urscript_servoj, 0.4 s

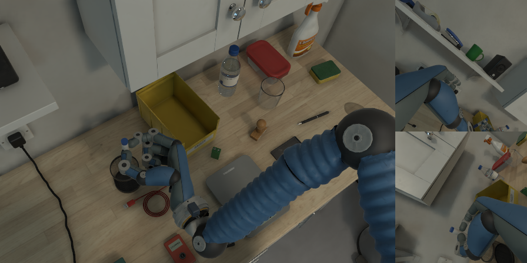R joints 108 24 34 113 -6 83 57, 813 -155 210, 81 58 2, 58 -80 -14, 0, tips 30 54 176, 33 89 179, 11 72 102, -19 69 90. L joints 140 73 38 130 21 16 -21, 657 211 383, 30 -90 -31, -95 -31 0, 154, tips 26 17 196, 37 -167 199, 7 -168 200, -22 -169 194. Torso joints 340. Camera 364 -16 1052, 39 -33 -86, -57 -82 5
servoj([1.8800, 0.4211, 0.5947, 1.9776, -0.0963, 1.4457, 1.0032]) # right
rq_move(254) # right
set_thumb([0.030, 0.054, 0.176]) # right
set_index([0.033, 0.089, 0.179]) # right
set_middle([0.011, 0.072, 0.102]) # right
set_ring([-0.019, 0.069, 0.090]) # right
servoj([2.4363, 1.2731, 0.6668, 2.2622, 0.3578, 0.2840, -0.3598]) # left
rq_move(0) # left
set_thumb([0.026, 0.017, 0.196]) # left
set_index([0.037, -0.167, 0.199]) # left
set_middle([0.007, -0.168, 0.200]) # left
set_ring([-0.022, -0.169, 0.194]) # left
set_torso([0.340])

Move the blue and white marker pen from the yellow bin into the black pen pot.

servoj([1.8056, 0.4111, 0.5726, 1.9167, -0.1533, 1.4445, 1.0398]) # right
rq_move(255) # right
set_thumb([0.030, 0.062, 0.173]) # right
set_index([0.034, 0.082, 0.175]) # right
set_middle([0.011, 0.072, 0.101]) # right
servoj([2.4350, 1.2723, 0.6679, 2.2615, 0.3574, 0.2838, -0.3589]) # left
